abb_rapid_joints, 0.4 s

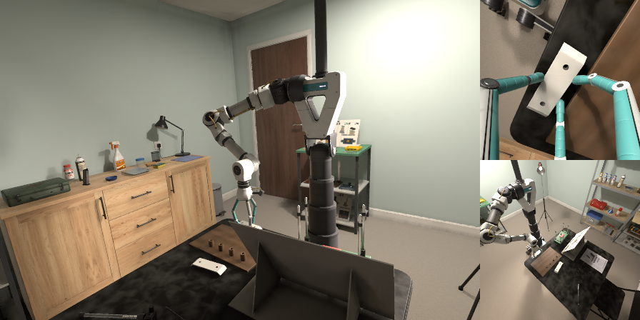R joints 62 58 -122 122 40 -57 87, 326 -245 730, 0 0 -100, 100 -4 0, 52, tips 0 -37 199, 24 16 199, -27 16 199. Torso joints 470. Camera 1170 476 1307, -74 -64 -22, -64 76 -8
MoveAbsJ [62.4,58.3,-122.5,122.4,39.7,-56.6,87.3], vmax, fine, tool0;
g_MoveTo 51.5;
Set_thumb [0.0,-36.6,199.2];
Set_index [23.5,16.5,199.2];
Set_middle [-26.6,16.2,198.8];
Set_torso [470.2];

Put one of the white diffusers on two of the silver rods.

MoveAbsJ [67.7,59.5,-122.7,126.6,44.1,-59.8,86.4], vmax, fine, tool0;
g_MoveTo 37.1;
Set_thumb [0.0,-29.6,198.0];
Set_index [18.5,8.5,197.2];
Set_middle [-24.5,13.5,198.4];
